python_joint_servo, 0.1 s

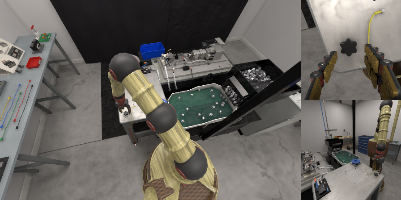R joints -23 54 0 104 -1 21 -140, 571 226 70, 1 0 -100, -29 -96 0, 58. Torso joints 411. Base. Camera 46 174 1038, 50 -17 -85, -32 -95 0
arm.servo_j([-0.397, 0.949, -0.002, 1.818, -0.009, 0.366, -2.439])
arm.gripper.move(0.058)
torso.move(0.411)
base.move(0.000, 0.000, 0.000)

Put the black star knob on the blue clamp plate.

arm.servo_j([-0.397, 0.977, 0.000, 1.790, -0.011, 0.366, -2.438])
arm.gripper.move(0.054)
